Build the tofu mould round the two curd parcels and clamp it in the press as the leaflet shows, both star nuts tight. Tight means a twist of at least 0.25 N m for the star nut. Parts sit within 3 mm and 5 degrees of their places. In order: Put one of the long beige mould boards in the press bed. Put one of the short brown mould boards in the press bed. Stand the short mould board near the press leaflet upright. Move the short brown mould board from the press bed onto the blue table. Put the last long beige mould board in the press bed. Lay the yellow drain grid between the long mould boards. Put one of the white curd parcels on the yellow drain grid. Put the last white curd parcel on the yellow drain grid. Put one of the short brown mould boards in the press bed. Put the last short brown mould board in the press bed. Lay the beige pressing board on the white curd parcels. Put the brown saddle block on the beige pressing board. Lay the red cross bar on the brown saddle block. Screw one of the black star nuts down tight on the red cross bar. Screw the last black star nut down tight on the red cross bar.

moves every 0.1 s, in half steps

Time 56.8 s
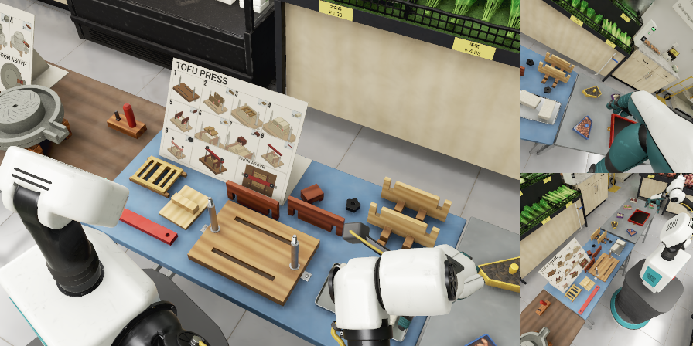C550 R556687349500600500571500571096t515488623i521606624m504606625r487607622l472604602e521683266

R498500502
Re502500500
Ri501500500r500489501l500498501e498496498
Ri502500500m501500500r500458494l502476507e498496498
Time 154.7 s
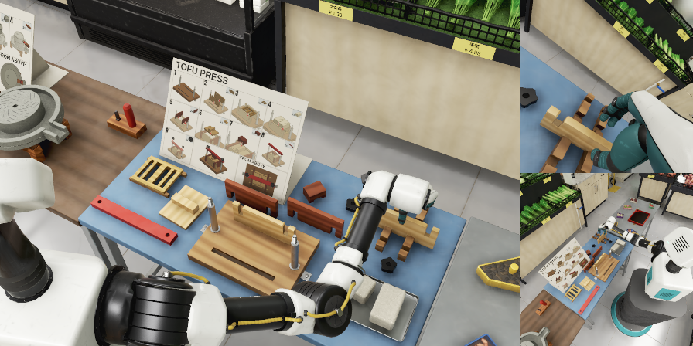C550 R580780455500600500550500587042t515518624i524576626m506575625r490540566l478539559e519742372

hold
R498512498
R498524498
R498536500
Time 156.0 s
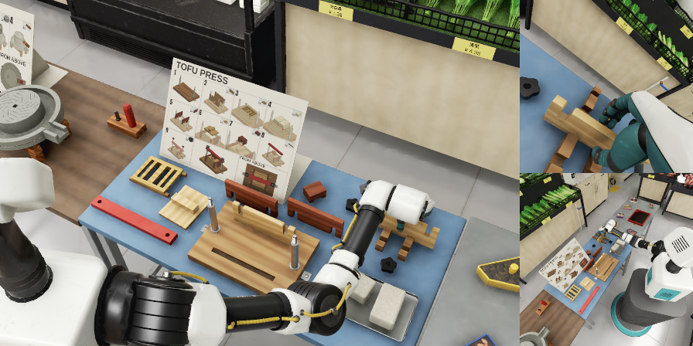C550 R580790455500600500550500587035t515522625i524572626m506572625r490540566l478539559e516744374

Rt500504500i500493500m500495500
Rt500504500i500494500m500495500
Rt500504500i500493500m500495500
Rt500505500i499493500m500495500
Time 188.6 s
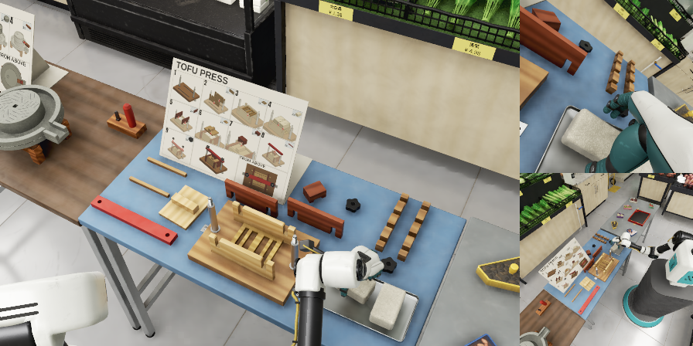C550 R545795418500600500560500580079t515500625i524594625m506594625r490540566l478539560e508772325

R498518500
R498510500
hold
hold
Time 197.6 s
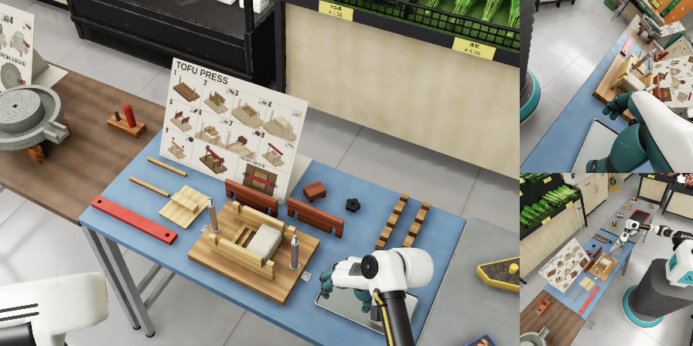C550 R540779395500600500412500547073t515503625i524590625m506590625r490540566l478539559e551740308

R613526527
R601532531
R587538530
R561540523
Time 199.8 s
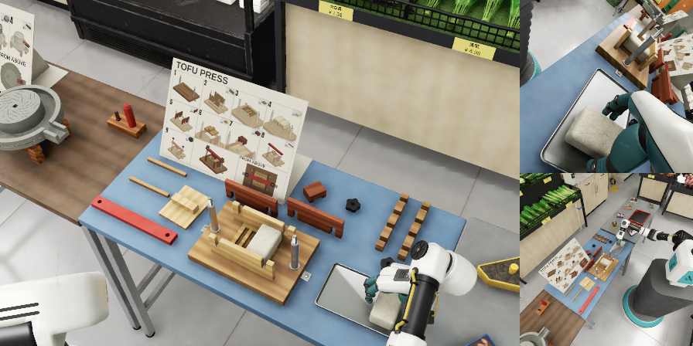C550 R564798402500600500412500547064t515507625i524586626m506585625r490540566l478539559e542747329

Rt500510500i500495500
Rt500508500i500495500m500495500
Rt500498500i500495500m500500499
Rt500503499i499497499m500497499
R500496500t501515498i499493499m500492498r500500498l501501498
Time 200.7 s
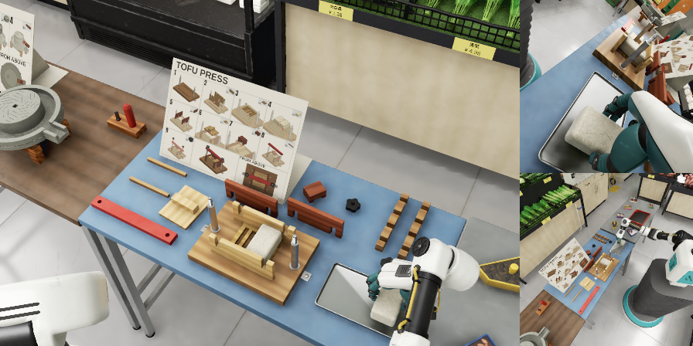C550 R564792403500600500412500547051t515514624i524580625m506580625r490540563l479540557e544745328

R471396513500504500500m500484496l500500498
R455396520500506500500t502529494m500485496r500500497l500500498
R439406529500506500500t501528494i499486498m500486496l500501498
R424414539500508502500t501526495i499487498m499487497r500501497l500501498
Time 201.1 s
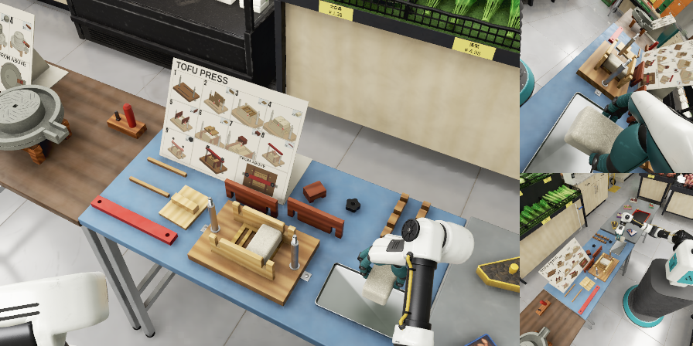C550 R555771407501600500413501550051t515513624i524579625m507579625r490540560l479540554e547741327

R414424544500510502500t501525495i499488498r500501497l500501498
R410436546500510500500t502524496m499488497l500501498
R412450542500510500500r500501498l500501498
R422460536500510500500i499489499
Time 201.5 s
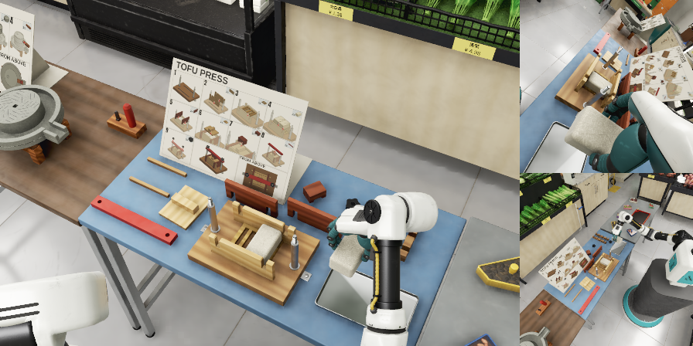C550 R537758416500600500417500556051t515513624i524579625m506579625r490541557l478542551e540745337

R439470527500508500500r500501499
R457480520
R473490513500502502500
R488496503
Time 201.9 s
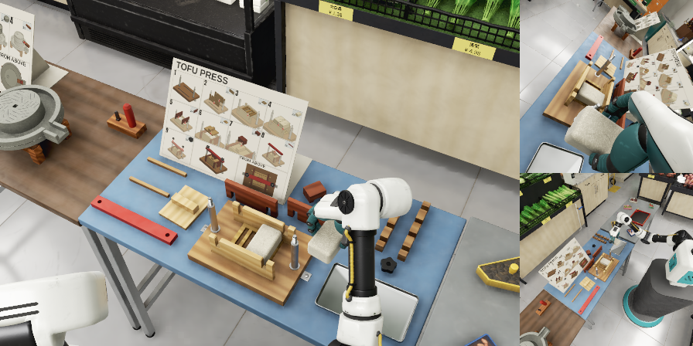C550 R528753421500600500419500559052t515513624i524579626m506579625r490542556l478542551e533748345

hold
hold
hold
B502504504
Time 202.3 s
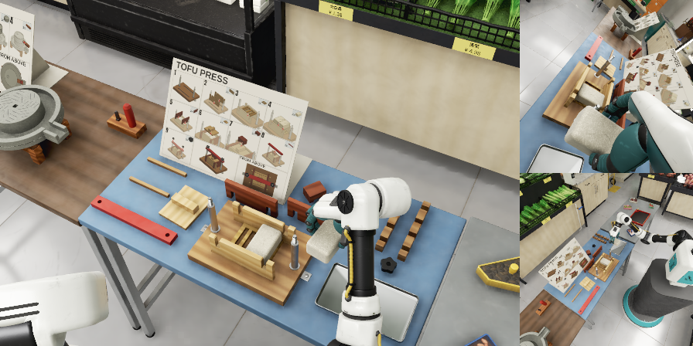C550 R528753421500600500419500559052t515513624i524579626m506579625r490542556l478542551e533748345

B507515516
R494498502500500498500t501525496i499488498r500501500 B514529531
B518541542
B520544545
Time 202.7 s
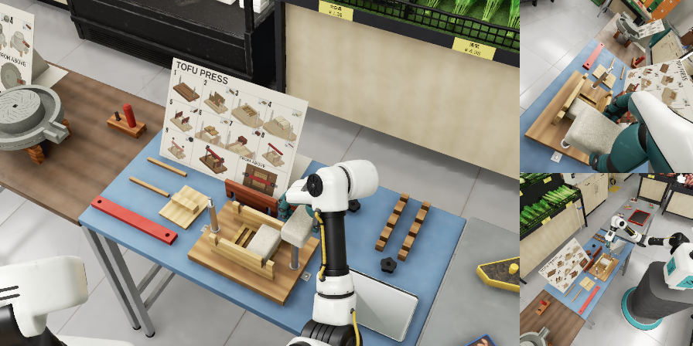C550 R509753434500600500415500553052t515513625i524579625m506579625r490543556l478542551e519748359

B518540541
B513528530
Rt501526495m500487496 B506513514
hold
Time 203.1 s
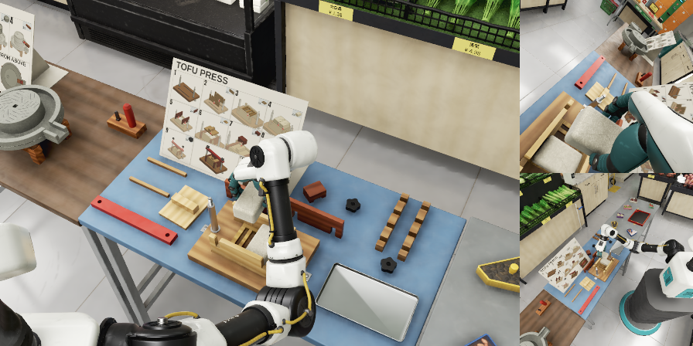C550 R485753448501600499411501545051t515513625i524579625m506579625r490543556l478542551e504748373

hold
hold
hold
hold
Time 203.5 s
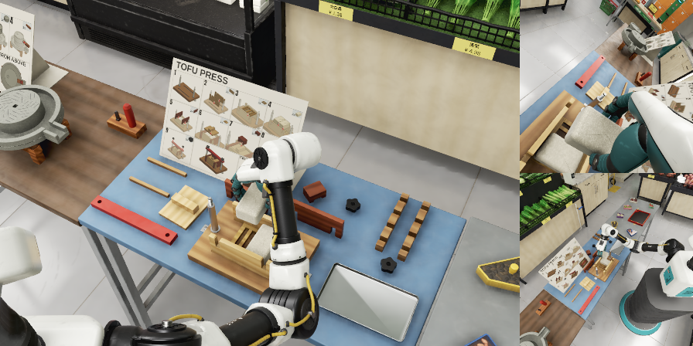C550 R487753447500600500411500545051t515513625i524579625m506579625r490543556l478542551e504748373

hold
hold
R488506501
R474518507500502500500
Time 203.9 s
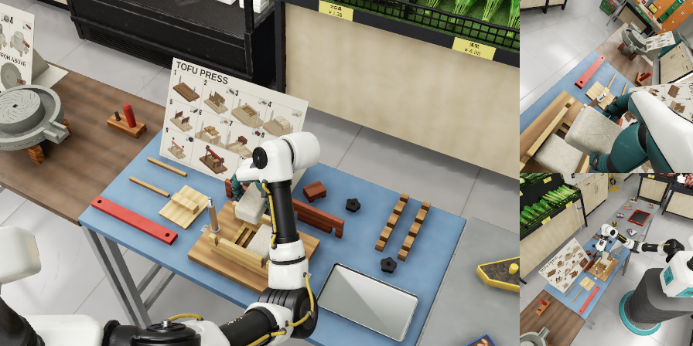C550 R487754448500600500411500545051t515513625i524579625m506579625r490543556l478542551e503749374

R453540512500504500500
R443558515500506500500
R447568512500506500500
R464566506
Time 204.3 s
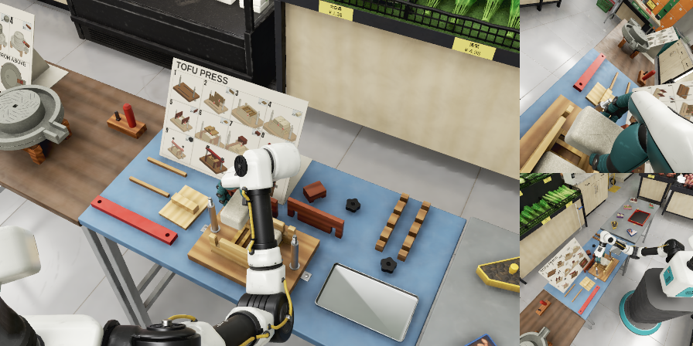C550 R477765450500600499413500548051t515513625i524579625m506579625r490543556l478542551e492756374

R480552503502502500500
R488536501
R494516500
hold
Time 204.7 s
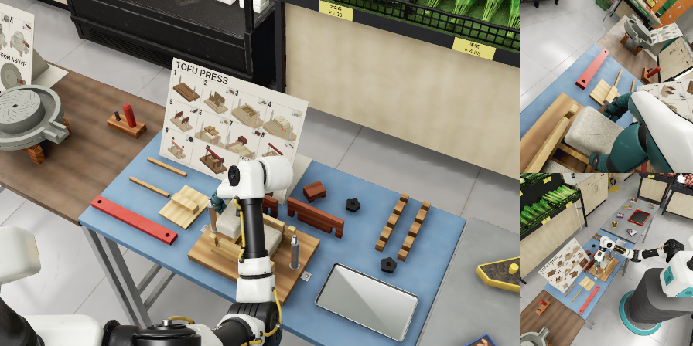C550 R474773451500600500413500549051t515513625i524579625m506579625r490543556l478542551e487760372

R498498498
hold
R498500498
R496508500
R494518502500502500500
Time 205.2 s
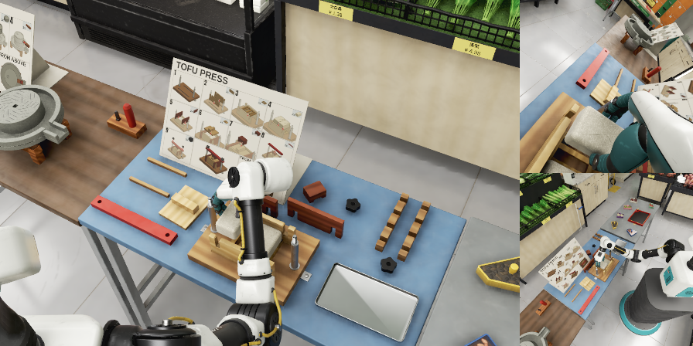C550 R474775451500600500413500549051t515513625i524579625m506579625r490543556l478542551e487760371

R494530502
R496540500
R498550498
R498554498
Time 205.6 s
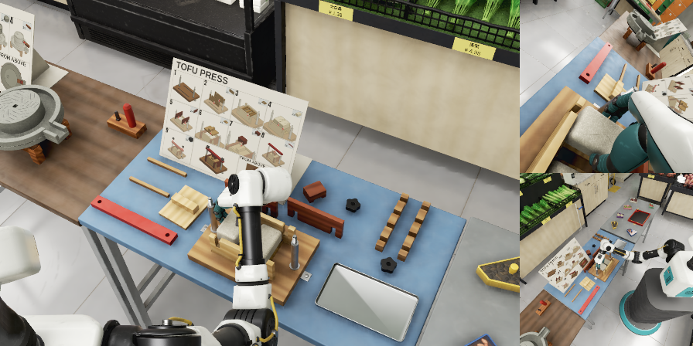C550 R474784451499600500414500550051t515513625i524579625m506579625r490543556l478542551e485762369

R496544498
R494534500
R496520500
R496510498500498498500
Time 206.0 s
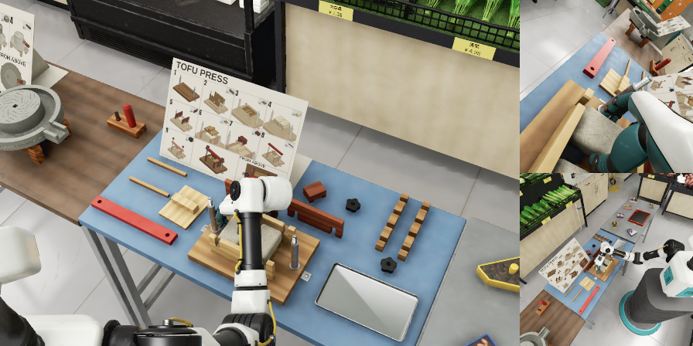C550 R474790452499600500414499550051t515513625i524579625m506579625r490543556l478542551e484764367

hold
hold
R498498498500500500500
hold
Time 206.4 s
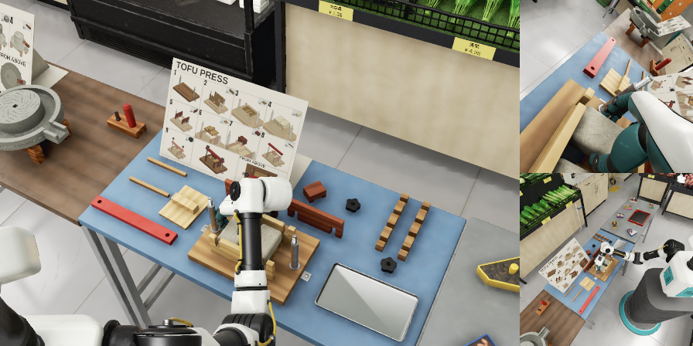C550 R474790451499600500414499550051t515513624i524579625m506579625r490543556l478542551e484764367

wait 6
Rt502525495
R498500498500500500500t501512499i499494500m500494499
Rt500499500i500501500m500501500
Rt500498500i500503500m500502500
Rt500496500i500504500m500504500
Rt500496500i500505500m500506500r500499502l500499502
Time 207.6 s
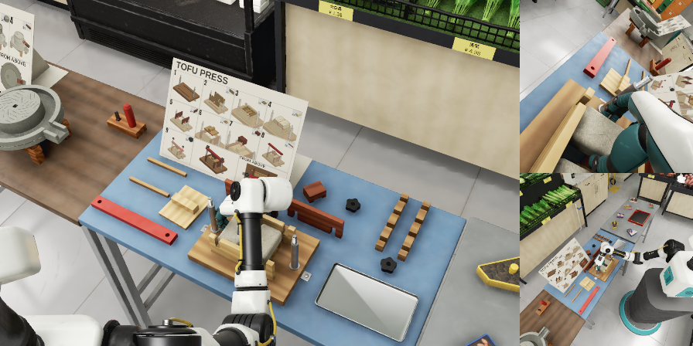C550 R474790451499600500414499551056t515510624i524582626m506581625r490543556l478542551e484764367

Rm500506500r500497504l500499503
Rt500499500m500506500r500498506l501498506
Rm501505500r500499504l501499504
R496494500t500501500m501505500r500500502l500500503
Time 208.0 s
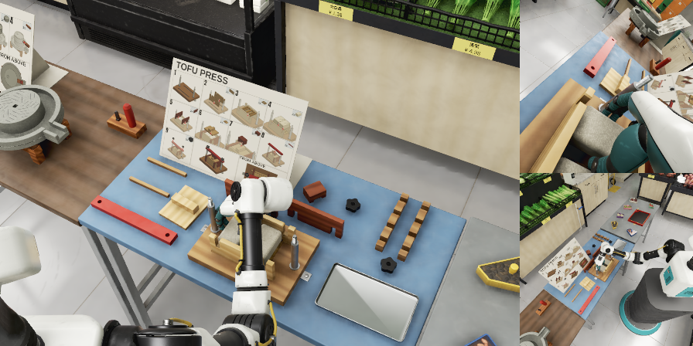C550 R474791451499600500414499551062t515508625i524585626m506585626r490541562l478540556e484764367

R494486502500498498500m501505499r500500502l500500502
R494476502
R492470500r500500502
R504468492498498494500r500500502l500500501
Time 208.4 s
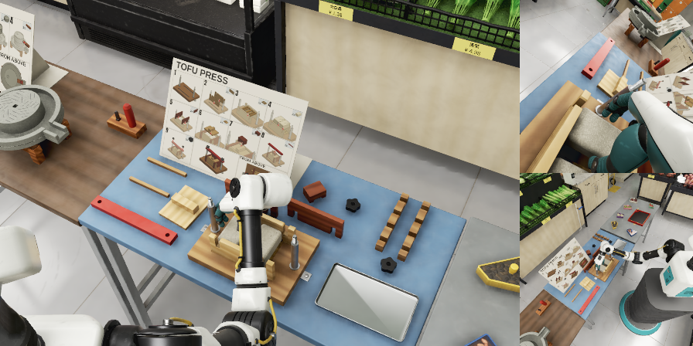C550 R474787452500600499414500551062t515508625i524585626m505586625r490540563l478540558e484763368

R519472485493498486500m502504500r500500502
R523480485493498484500r500500502
R512492491m500498501l501499501
Rm499496500
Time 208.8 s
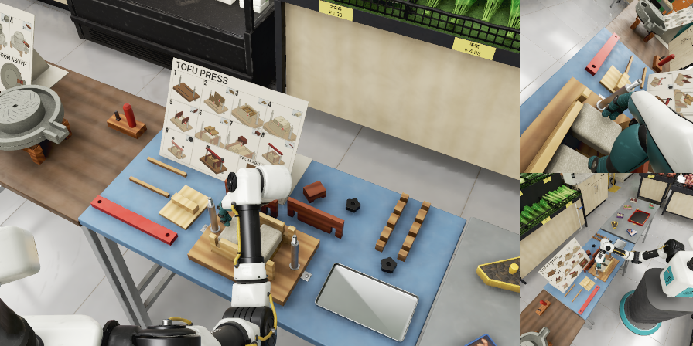C550 R478783449508600496414509550064t515508625i524585626m507589625r490540566l478540559e485762370

hold
Rt500498500i500502500m499500500
R498498500496500496500t500486500i500514500m500513500
R496498502494500490500t500482499i500517499m500517500
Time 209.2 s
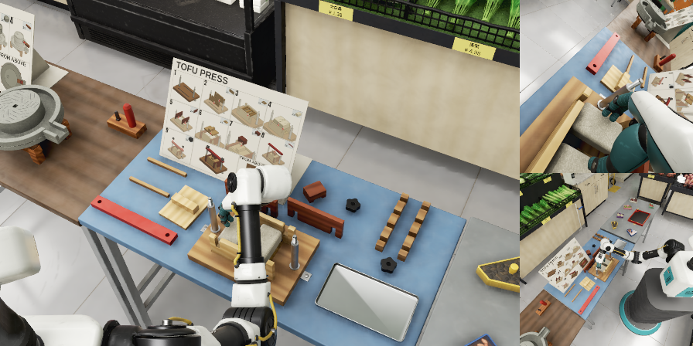C550 R478783449509599495414510550069t515505625i524589626m506589625r490540566l479539559e484762370

R494504502494500490500i500514499
R494514500
R498520498
R502520496
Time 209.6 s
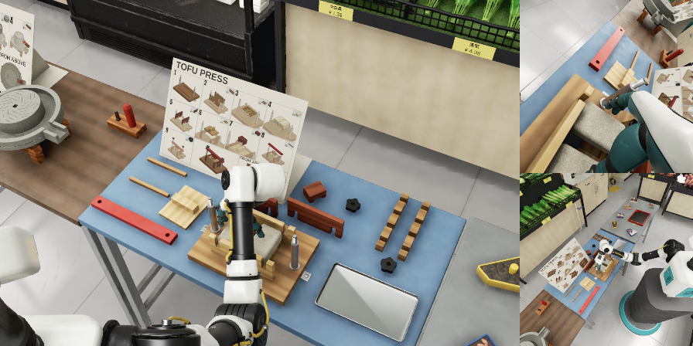C550 R477785449513599492414515549096t515491624i524604625m506603625r490540566l479539559e481762372

R508514494
R514506491
R517500487
R517500487
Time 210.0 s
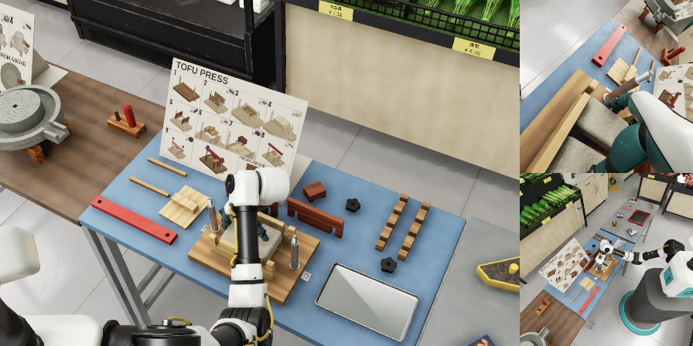C550 R480787448513599492414515549096t515490624i524604625m506604625r490540566l479539559e483763369

R510500492i499498501
hold
R498500498m500499501
hold
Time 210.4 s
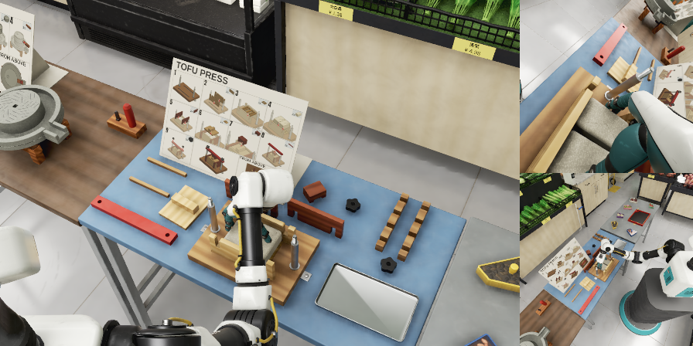C550 R482787447513599492414515549096t515490624i523604625m506604625r490540566l479539559e485763369

hold
R502502496i500498501
R506502494m501498500
R506500494i500497501
R504500496
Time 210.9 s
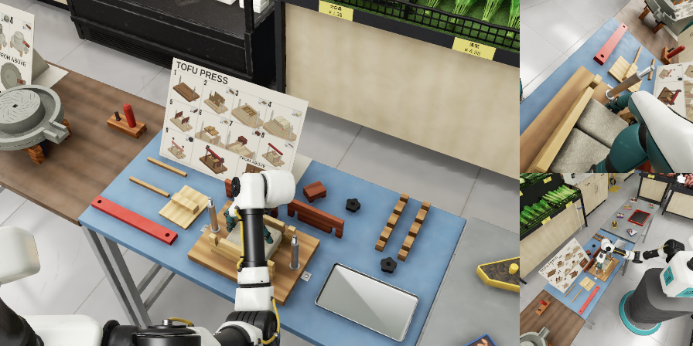C550 R483787446513599492414515549096t515490624i523604625m506603626r490540566l479539559e486763368

R498500498m500499500
R494498502i500498501
R492492502
R492484502
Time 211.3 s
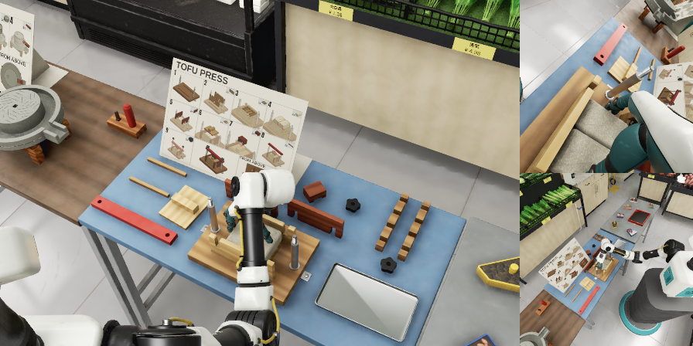C550 R482786446513599492414515549096t515490624i523601626m507603625r490540566l479539559e486762368

R494474502m500501500
R494468502i500502499
R496474502i500503499
hold
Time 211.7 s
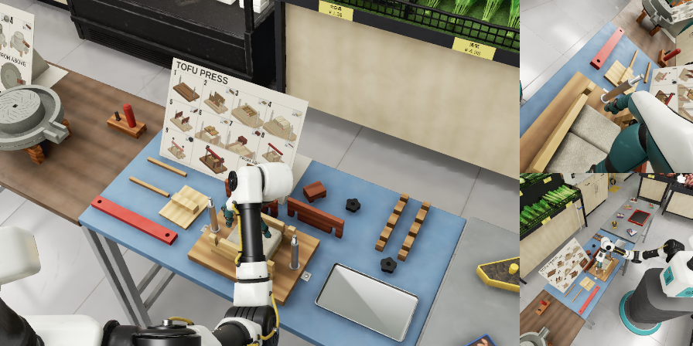C550 R481781447513599492414515549096t515490624i523599626m507603626r490540566l479539559e486761370

hold
R498496498t500501501m500499500
R498478500500502500500t500515501i500492499m500489500
R500462506500508500500
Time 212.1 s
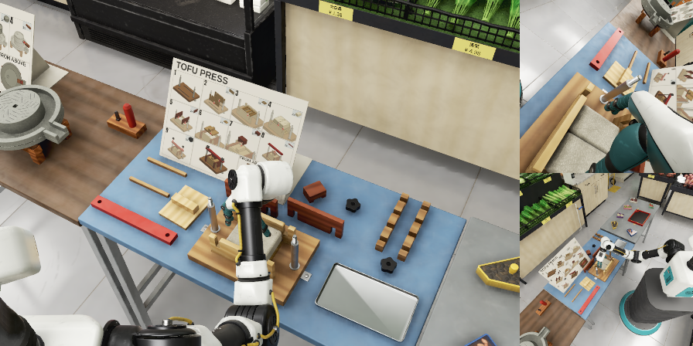C550 R481779447513599492415516550092t515493624i523599626m507601626r490540566l479539559e486761371

R499468522500526500500t500511500i500492499m500489500
R498488536502548502500t500508499i501491499m500488500
R500502546502560502500t500510500i501488500m500488500
R502504548504562502500t500511500i500488500m500488500
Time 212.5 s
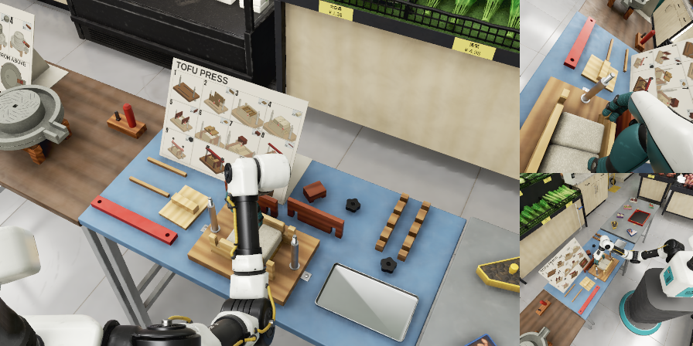C550 R482775454509599489432514572061t515509624i524585625m507585626r490540566l479539559e483760374

R502502548504562502500t500511500i500488500m500488500
R500504546504562500500t500509500i500489500m500489500
R500506548504562500500t500508500i500495500m500494500
R500506548504562498500t500503500i500496500m500497500
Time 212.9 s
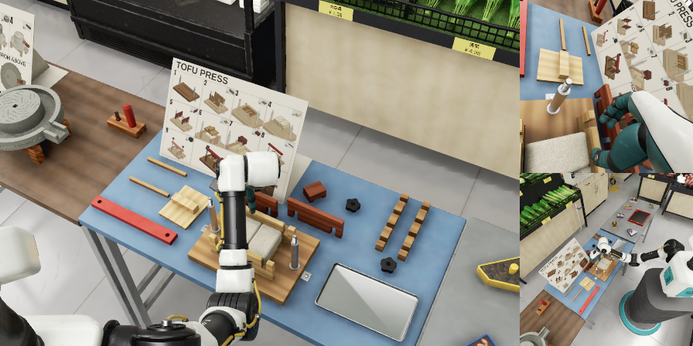C550 R482776464503599488470512595036t515521625i524572625m507572626r490540566l479539559e475760377

R502508548504562498500t500499500i500499500
R502510548504562498500t501504499i500496500m499496499r500500499
R502512548504562498500t500501500i500499500m500499500r499500500
R500512548504562498500t500502500
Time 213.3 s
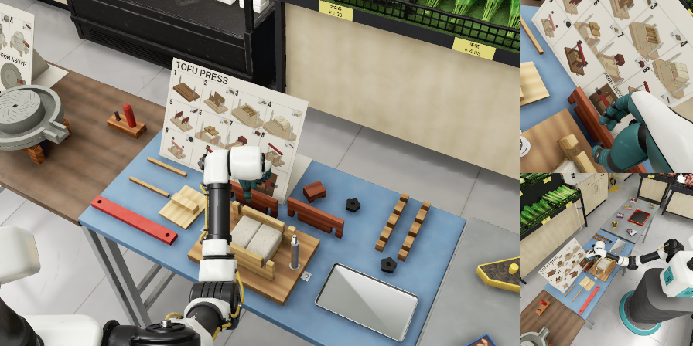C550 R483778474498599490514510599031t515523624i524569625m506569625r490540566l479539559e466757383

R498516544504558496500
R496518536504550496500m500501500
R499526524504534498500
R499530512502518498500r501500500
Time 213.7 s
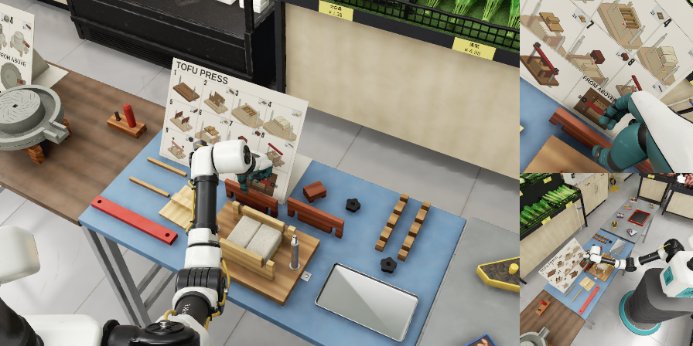C550 R483782482496600493547508588032t515523625i524570625m507570625r490540566l479539559e460753387

R500522502
hold
R498500498
hold
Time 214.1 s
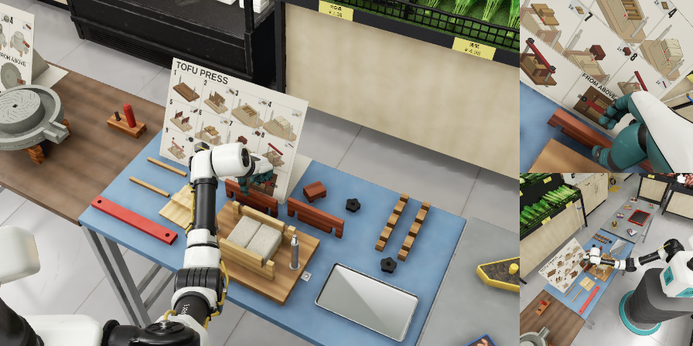C550 R483785483496600494550507586032t515523625i524570625m507570625r491540566l479539559e460753387

R498502500
R498514498
R498526498
R498528498
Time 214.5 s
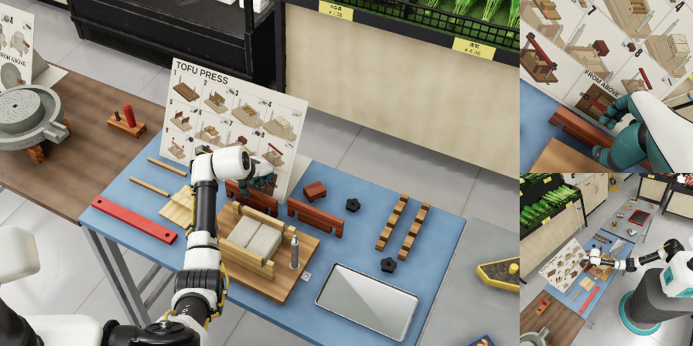C550 R483789483497600494550507587032t515523625i524570625m506570625r491540566l479539559e460753387

R498522498
R498512498
hold
R498500498
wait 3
Rt500506500i500495500m500495500
